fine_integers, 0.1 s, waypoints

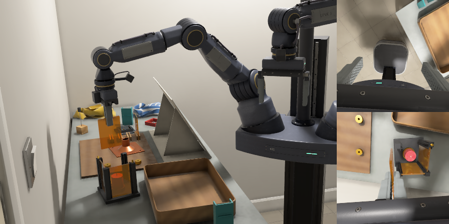R 471 -577 244, -2 0 -100, 65 76 -1, 3. L 446 2 354, 0 0 -100, 0 -100 0, 110. Base. Camera 1642 215 700, -86 -41 -30, -42 91 -6
47115,-57683,24398,-10817,-29347,106,339,44604,198,35428,-31399,-2,19,11000,0,0,0

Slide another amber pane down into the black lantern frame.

49217,-56845,23011,-11480,-29170,92,39,44578,199,35432,-31409,-2,12,11000,74,43,2
